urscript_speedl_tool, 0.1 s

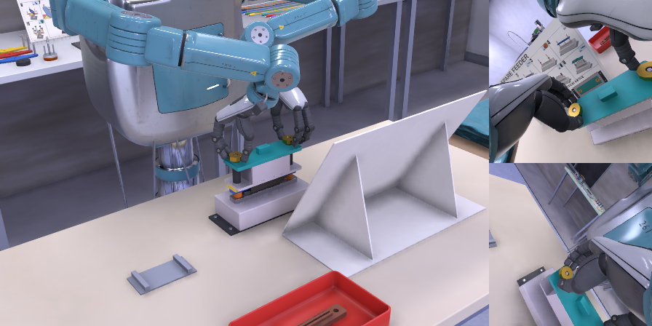R -37 552 1165, 0 100 0, -84 0 54, 29, tips 15 25 125, 24 69 125, 6 69 125. L 81 553 1244, 0 100 0, -73 0 69, 30, tips 15 -24 124, 24 -68 126, 6 -69 125. Base. Camera 713, -1 44 90, 100 3 0

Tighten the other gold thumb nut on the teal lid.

speedl(in_tool([0.000, 0.000, 0.000, 0.00, 0.00, 0.00]), a=5) # right
rq_move(187) # right
set_thumb([0.000, 0.000, 0.000]) # right
set_index([0.000, -0.009, 0.000]) # right
set_middle([0.000, -0.010, 0.000]) # right
speedl(in_tool([0.000, 0.000, 0.000, 0.00, 0.00, 0.00]), a=5) # left
rq_move(190) # left
set_thumb([0.000, 0.039, 0.001]) # left
set_index([0.000, 0.013, 0.000]) # left
set_middle([-0.008, 0.010, 0.000]) # left
set_base([0.000, 0.000, 0.00])
